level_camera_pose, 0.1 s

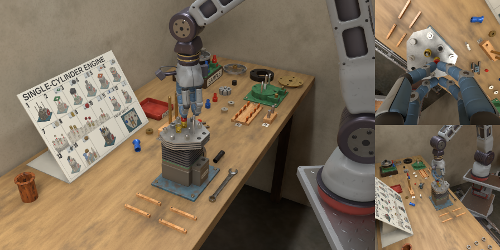R 6 537 966, 2 100 1, -25 0 97, 0, tips 18 -9 146, 18 6 147, -18 9 147, -18 -6 147. Base. Camera 761, 0 52 86, 100 0 0
R501634491502600501475500597000t500500500i500500500m500500500r500500500 B500500500

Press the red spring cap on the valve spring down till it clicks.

Rt500505499i500492497m500493498r500508497
